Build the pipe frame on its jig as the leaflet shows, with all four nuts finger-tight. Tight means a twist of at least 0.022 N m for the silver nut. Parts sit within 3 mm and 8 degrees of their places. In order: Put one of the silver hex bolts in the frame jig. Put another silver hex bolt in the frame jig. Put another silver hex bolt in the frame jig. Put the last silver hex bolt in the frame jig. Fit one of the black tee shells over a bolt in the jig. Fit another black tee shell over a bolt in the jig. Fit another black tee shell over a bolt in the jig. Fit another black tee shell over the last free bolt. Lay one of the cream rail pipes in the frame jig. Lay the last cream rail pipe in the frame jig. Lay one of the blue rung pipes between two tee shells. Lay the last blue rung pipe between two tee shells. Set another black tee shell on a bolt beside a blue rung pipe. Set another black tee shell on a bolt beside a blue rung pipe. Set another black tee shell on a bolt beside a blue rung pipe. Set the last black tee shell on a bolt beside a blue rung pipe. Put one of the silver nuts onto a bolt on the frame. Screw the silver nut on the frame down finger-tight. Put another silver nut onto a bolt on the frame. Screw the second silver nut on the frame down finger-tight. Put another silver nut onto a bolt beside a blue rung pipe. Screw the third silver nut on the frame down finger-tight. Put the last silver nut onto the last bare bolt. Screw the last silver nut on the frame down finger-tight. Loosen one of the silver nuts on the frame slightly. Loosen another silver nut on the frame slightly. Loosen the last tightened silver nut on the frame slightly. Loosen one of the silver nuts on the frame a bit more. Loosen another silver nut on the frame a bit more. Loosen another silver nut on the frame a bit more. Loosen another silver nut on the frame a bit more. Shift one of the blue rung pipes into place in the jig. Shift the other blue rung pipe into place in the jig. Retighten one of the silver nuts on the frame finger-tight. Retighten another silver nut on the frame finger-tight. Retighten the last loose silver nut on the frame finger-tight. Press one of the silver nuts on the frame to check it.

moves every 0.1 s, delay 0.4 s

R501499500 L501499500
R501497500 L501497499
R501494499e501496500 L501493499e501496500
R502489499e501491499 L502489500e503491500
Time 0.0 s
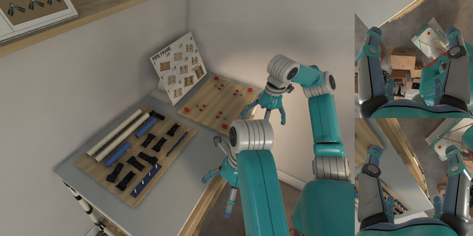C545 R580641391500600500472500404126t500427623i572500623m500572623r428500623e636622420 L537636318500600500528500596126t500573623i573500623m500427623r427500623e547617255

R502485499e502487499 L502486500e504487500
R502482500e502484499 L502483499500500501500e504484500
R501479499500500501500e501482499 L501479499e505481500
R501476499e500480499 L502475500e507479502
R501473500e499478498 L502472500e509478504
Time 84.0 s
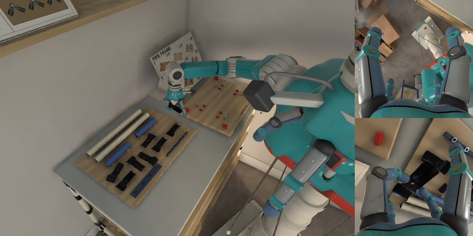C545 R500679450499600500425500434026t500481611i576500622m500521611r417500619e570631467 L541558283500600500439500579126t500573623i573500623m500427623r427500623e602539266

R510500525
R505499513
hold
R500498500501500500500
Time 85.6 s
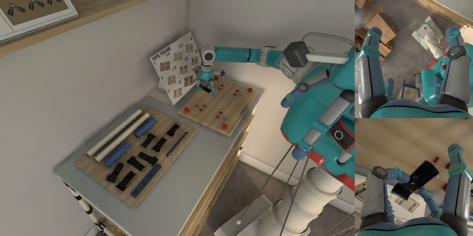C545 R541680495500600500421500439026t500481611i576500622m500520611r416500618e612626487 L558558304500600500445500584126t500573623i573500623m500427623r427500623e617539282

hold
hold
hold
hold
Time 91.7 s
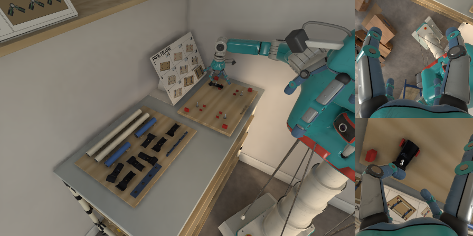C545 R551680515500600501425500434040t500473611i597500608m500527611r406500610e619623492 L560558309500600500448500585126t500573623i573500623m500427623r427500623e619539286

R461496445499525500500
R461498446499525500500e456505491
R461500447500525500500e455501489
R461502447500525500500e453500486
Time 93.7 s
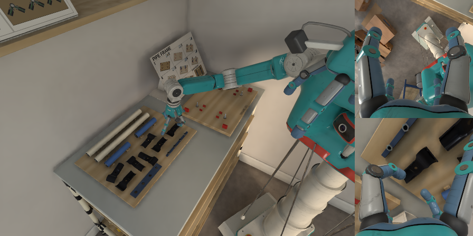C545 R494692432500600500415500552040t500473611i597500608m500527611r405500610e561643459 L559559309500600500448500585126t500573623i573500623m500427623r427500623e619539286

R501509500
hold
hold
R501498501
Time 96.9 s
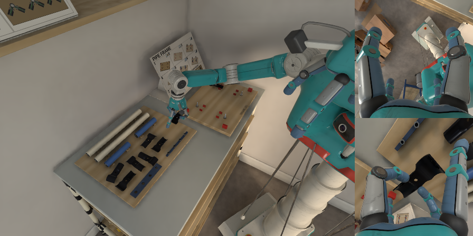C545 R499683435500600500416500554025t500480612i581500620m500519611r424500622e564640465 L559559309500600500448500585126t500573623i573500623m500427623r427500623e619539286

R551491535500477500500
R552492535500476500500
R551493536500475500500
R552494537500475499500
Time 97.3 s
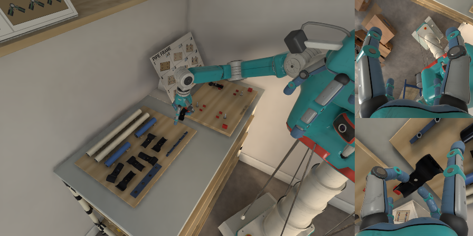C545 R510681444500600500407500536025t500480612i580500621m500519611r425500622e578636478 L559559309500600500448500585126t500573623i573500623m500427623r427500623e619539286

R553495538500476499500
R554497538500476500500
R553499537500475500500e563486500
R552500537501475500500e560503487
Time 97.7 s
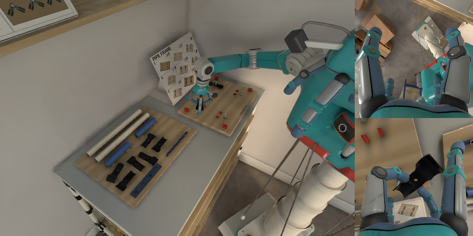C545 R532678460499600500400499499025t500480612i580500621m500519611r425500622e602627490 L559559309501600500448500585126t500573623i573500623m500427623r427500623e619539286

R552502538501475500500e558517476
R553504538501475499500e552521470
R553506537501475499500e545516470
R551507536500476500500e538512471
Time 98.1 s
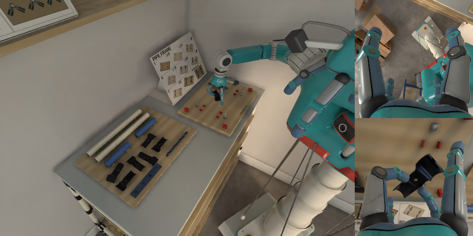C545 R555677477499600500407499463025t500480612i580500621m500519611r425500622e630623490 L560558309500600500448500585126t500573623i573500623m500427623r427500623e619539286

R547511533500477500500e528514471
R541516528501480499500e518517473
R526520516501487499500e509515481
R511520506
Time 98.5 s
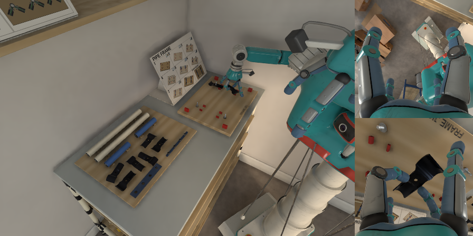C545 R578680494499600500427499432025t500480612i580500621m500519611r425500622e652630477 L560559309500600500448500585126t500573623i573500623m500427623r427500623e619539286

R502512502
R500503500
hold
hold
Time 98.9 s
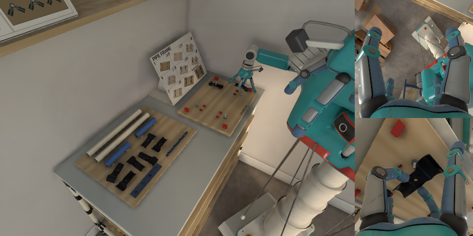C545 R593688504499600500446500416025t500480612i580500621m500519611r425500622e657636469 L560559309500600500448500585126t500573623i573500623m500427623r427500623e619539286

R500503500
R500507499
R500508499
R500505499500499500500
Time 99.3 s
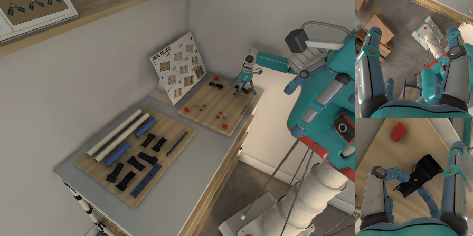C545 R593690505499600500446500416025t500480612i580500621m500519611r425500622e657636469 L560558309500600500448500585126t500573623i573500623m500427623r427500623e619539286

R500502500
hold
hold
hold
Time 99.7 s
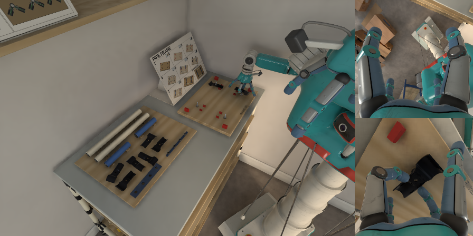C545 R593694504499600500446500416025t500480612i580500621m500519611r425500622e656638468 L560558309500600500448500585126t500573623i573500623m500427623r427500623e619539286

R501504500
R501509500
R500509500
R500507499
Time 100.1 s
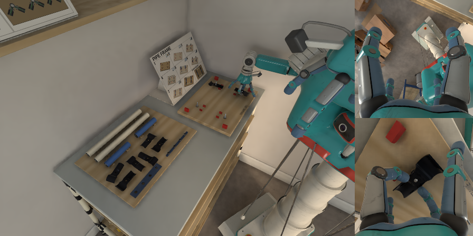C545 R593694504499600500446500416025t500480612i580500621m500519611r425500622e656638468 L560558309500600500448500585126t500573623i573500623m500427623r427500623e619539286

hold
R500500500
hold
hold
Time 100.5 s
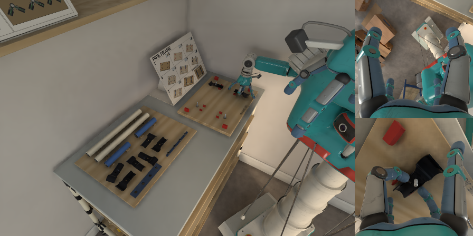C545 R593698504499600501446500416025t500480612i580500621m500519611r425500622e656639467 L560558309500600500448500585126t500573623i573500623m500427623r427500623e619539286

hold
Rt500507495i504500498m500490494
Rt500502498i501500499m500496498
Rt500499500i499500500m500501500
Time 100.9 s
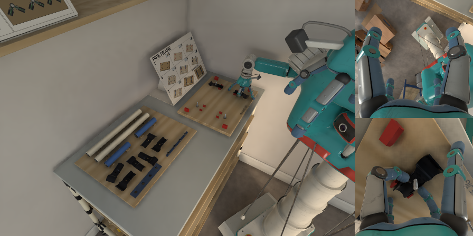C545 R593699504499600501446500416025t500480612i580500621m500519611r425500622e656639467 L560558309500600500448500585126t500573623i573500623m500427623r427500623e619539286

Rt500498500i499500501m500502500
Rt500496500m500504500
Rt500494500i503500498m500507500r496500498
Rt500494500i509500494m500507500r488500494
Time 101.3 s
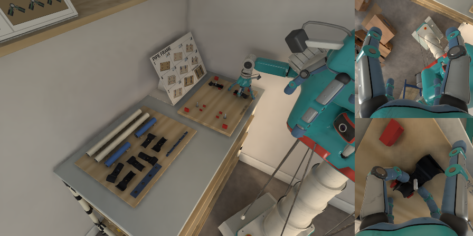C545 R593699504499600501446500416025t500480611i581500620m500519611r425500622e656639467 L560558309500600500448500585126t500573623i573500623m500427623r427500623e619539286

Ri511500492r486500492
Ri512500491r486500491
Rr491500493
Ri506500495r493500494
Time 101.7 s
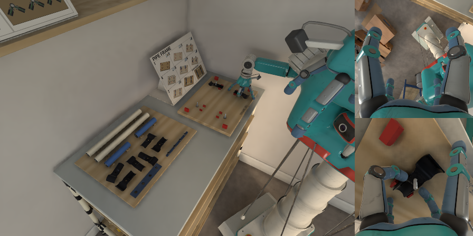C545 R593699504499600501446500416035t500475612i581500620m500523611r423500621e656639467 L560558309500600500448500585126t500573623i573500623m500427623r427500623e619539286

Rt500501500r495500496
R500496500r497500497
R500487500r497500497
R500476500r497500497
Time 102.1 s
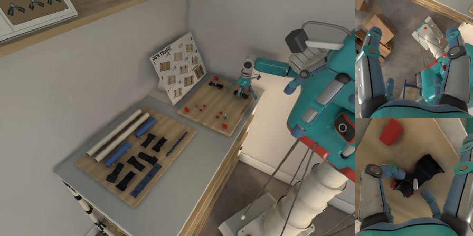C545 R593699504499600501446500416041t500472612i593500611m500527611r409500613e656639467 L560558309500600500448500585126t500573623i573500623m500427623r427500623e619539286

R499469499r498500498
R496467497499502500500e500492507
R482470488499507499500e490500509
R467476477500512499500r498500498e479508511
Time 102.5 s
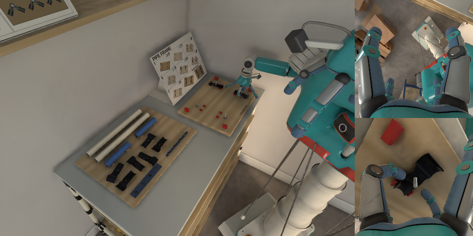C545 R593695504499600501446500416041t500473612i596500609m500527611r407500611e656637468 L560558309500600500448500585126t500573623i573500623m500427623r427500623e619539286

R456483470500515500500e468516511
R450489466500518500500r498500498e462514514
R448492464500519500500r498500498e460500523
R448493463499519500500r496500496e458487529
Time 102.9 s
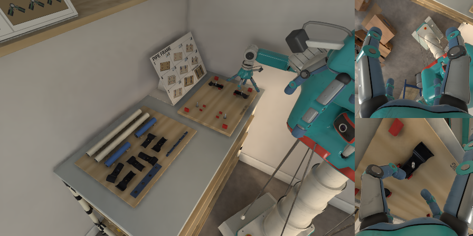C545 R588683500500600500440500420041t500473612i596500609m500527611r407500612e652637472 L560558309500600500448500585126t500573623i573500623m500427623r427500623e619539286

R449494462499520500500e453481530
R449495462500520501500e448479527
R450496461500520501500e444483519
R452496462499520500500e441490509
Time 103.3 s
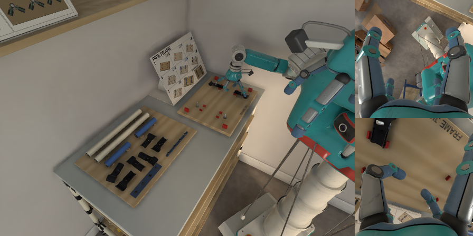C545 R566678485500600501421501438041t500473612i596500609m500527611r409500613e634637481 L560559309500600500448500585126t500573623i573500623m500427623r427500623e619539286

R451497460499520500500e438492502
R451499459499520501500e438497494
R452501459499520501500e441508483
R453502459500519500500e444513476
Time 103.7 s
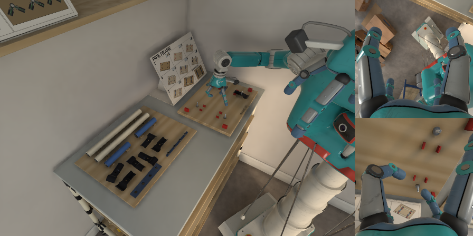C545 R544677467500600501407501464041t500473612i596500609m500527611r408500612e609630489 L559558309500600500448500585126t500573623i573500623m500427623r427500623e619539286

R453503457500519500500e444505474
R453503457500519501500e447504469
R453502458499519501500
R454502459499519501500
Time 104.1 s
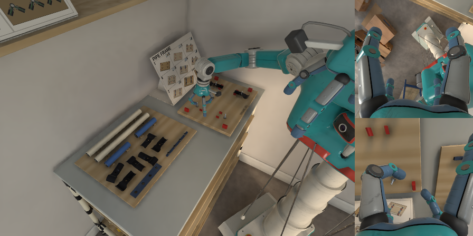C545 R523678448500600500400500494041t500473612i596500609m500527611r408500612e582632482 L559559309500600500448500585126t500573623i573500623m500427623r427500623e619539286

R454502459500519501500
R455502458500519501500
R458509461500517501500
R464517467500514501500
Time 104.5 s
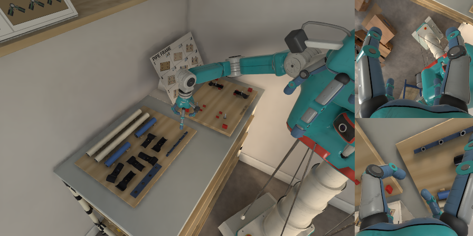C545 R502680429501600500403501523041t500473612i596500609m500527611r408500612e560635465 L559559309500600500448500585126t500573623i573500623m500427623r427500623e619539286

R478521480499509501500
R492520493
R499512500 L502498501
R501503500500500501500
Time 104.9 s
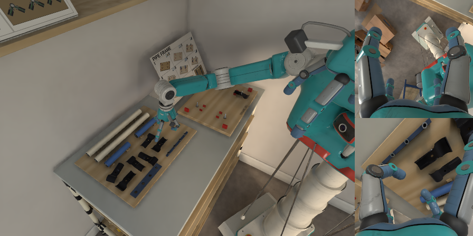C545 R483684411501600501413500549041t500473612i596500609m500527611r408500612e545636442 L559559309500600500448500585126t500573623i573500623m500427623r427500623e619539286

hold
hold
hold
hold
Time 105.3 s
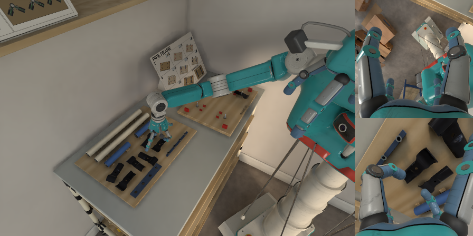C545 R479691408500600500416500554041t500473612i596500609m500527611r408500612e545638438 L559559309500600500448500585126t500573623i573500623m500427623r427500623e619539286

R501498502
R501497502
hold
hold
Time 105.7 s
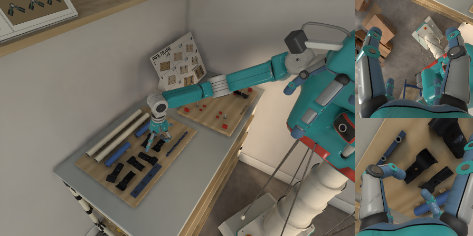C545 R479691408500600500416500554041t500473612i596500609m500527611r408500612e545638438 L559559309500600500448500585126t500573623i573500623m500427623r427500623e619539286

hold
R499512500
R499526499
R500526499
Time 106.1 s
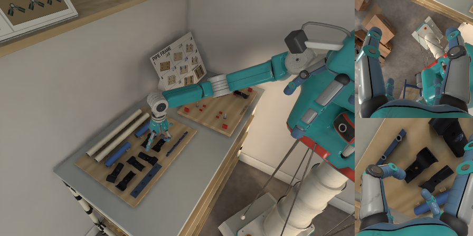C545 R479691408500600500416500554041t500473612i596500609m500527611r408500612e545638439 L559559309500600500448500585126t500573623i573500623m500427623r427500623e619539286

R500519500
R500509501
hold
R501498500
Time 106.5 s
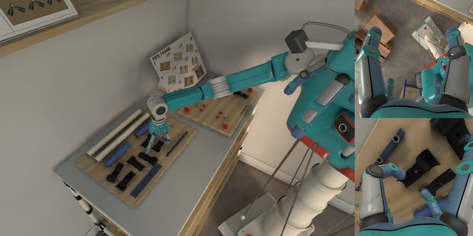C545 R479699408500600500416500554041t500473612i596500609m500527611r408500612e545640436 L559559309500600500448500585126t500573623i573500623m500427623r427500623e619539286

hold
Rt500505500m500496500
Rm500495500
Rt500505500m500495500
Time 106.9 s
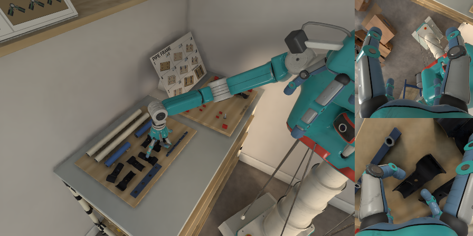C545 R478703408500600500416500554041t500473612i596500609m500527611r408500612e545640435 L559559309500600500448500585126t500573623i573500623m500427623r427500623e619539286

Rt500504500m500495500
Rm500495500
Rt500503500m500495500
Rt500500498m500497498
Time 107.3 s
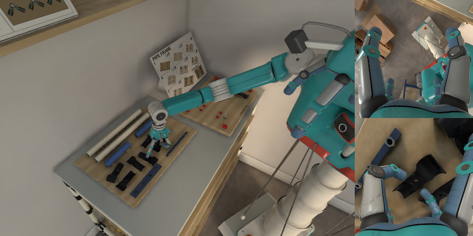C545 R479703408500600500416500554033t500477612i596500609m500524611r408500612e546640435 L559559309500600500448500585126t500573623i573500623m500427623r427500623e619539286

Rt500503496i497500502m500493495r498500498
Rt500505495i495500504m500490493r501500500
Rt500502499i495500504m500496498r501500501
Rt500503500i495500504m500496499
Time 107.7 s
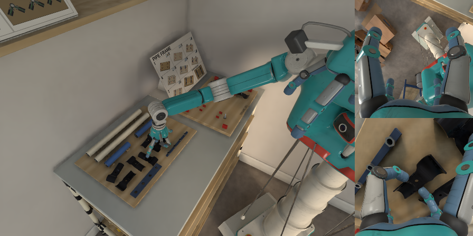C545 R478703408500600500416500554027t500480612i596500609m500520612r408500612e546640435 L559559309500600500448500585126t500573623i573500623m500427623r427500623e619539286

Rt500503499i495500504m500495498r499500499
Rt500504499i494500504m500494498
Rt500505498m500492496r501500501
Ri496500503m500491496r503500502
